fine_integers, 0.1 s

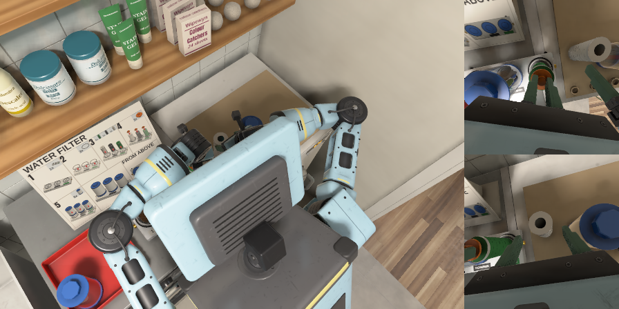R 483 -250 161, 56 0 -83, 0 -100 0, 80. L 486 -102 177, 20 -9 -98, -42 -91 0, 16. Base. Camera 85 157 1164, 31 -34 -89, -66 -75 6
48258,-25026,16080,-29993,41,-9240,8004,48577,-10150,17727,30040,-6598,3374,1608,0,0,0

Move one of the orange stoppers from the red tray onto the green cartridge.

48266,-25031,16076,-29992,43,-9241,8004,48525,-10166,16961,30041,-6610,3382,35,-10,-2,0
